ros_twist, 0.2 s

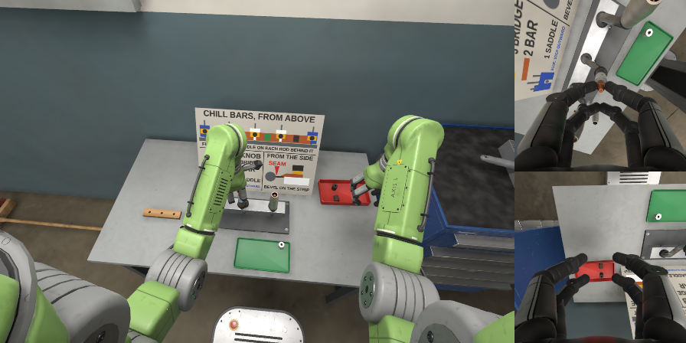R 464 -283 1042, 0 0 -100, -1 100 0, 35, tips 18 -26 146, 18 26 146, -18 26 146, -18 -25 146. L 470 109 986, 0 0 -100, -91 -42 0, 9, tips 19 13 146, 18 -12 147, -18 -6 145, -18 6 145. Base. Head 5 55. Camera 105 6 1647, 57 5 -82, 9 -100 0

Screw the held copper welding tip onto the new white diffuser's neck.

right_twist: {linear: {x: 0.000, y: 0.000, z: 0.000}, angular: {x: 0.00, y: 0.00, z: 0.00}}
right_gripper: {position: 0.036}
right_thumb: {thumb_x: 0.000, thumb_y: 0.000, thumb_z: 0.000}
right_index: {index_x: 0.000, index_y: 0.000, index_z: 0.000}
right_middle: {middle_x: 0.000, middle_y: 0.000, middle_z: 0.000}
right_ring: {ring_x: 0.000, ring_y: 0.000, ring_z: 0.000}
left_twist: {linear: {x: 0.011, y: 0.001, z: 0.000}, angular: {x: 0.01, y: 0.00, z: -0.70}}
left_gripper: {position: 0.000}
left_thumb: {thumb_x: 0.000, thumb_y: 0.000, thumb_z: 0.000}
left_index: {index_x: 0.000, index_y: 0.000, index_z: 0.000}
left_middle: {middle_x: 0.000, middle_y: 0.000, middle_z: 0.000}
left_ring: {ring_x: 0.000, ring_y: 0.000, ring_z: 0.000}
cmd_vel: {linear: {x: 0.000, y: 0.000}, angular: {z: 0.00}}
head: {pan: 0.00, tilt: 0.00}
